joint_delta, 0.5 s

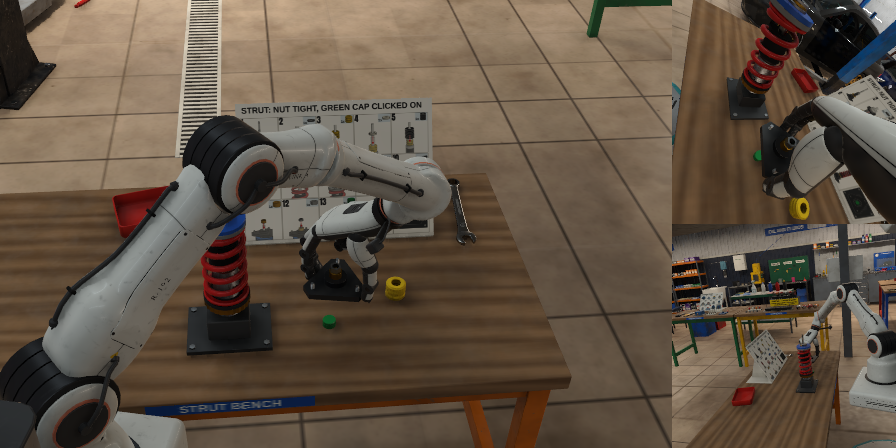R joints 41 45 80 14 84 -147, 577 -291 812, -1 1 -100, 44 90 0, 96, tips 22 7 177, 34 124 178, 9 124 178, -15 61 79, -31 59 72. Torso joints 465. Base. Camera -550 -407 1861, 77 9 -63, 13 -99 2

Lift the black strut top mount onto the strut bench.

R500570501547426474485t502534497i499483500m500484498r500501500l501500500 B500500500
